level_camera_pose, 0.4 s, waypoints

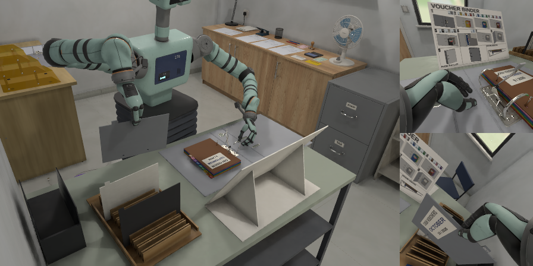R -172 450 782, -6 98 16, 47 17 -87, 0, tips 12 33 104, 14 43 105, 4 43 104. L 211 766 1161, -57 71 -42, -60 0 80, 13, tips 13 -26 105, 18 -52 105, 4 -53 105. Base. Camera 1601, 2 53 85, 100 -3 0
R457613445494598516547517413000t500500500i500500500m500500500 L553691540443571458440500580013t500500500i500500500m500500500 B500500500

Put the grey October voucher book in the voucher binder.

R459616461493591541521541411000t503517493i502488495m500497498 L553691540443571458440500580014
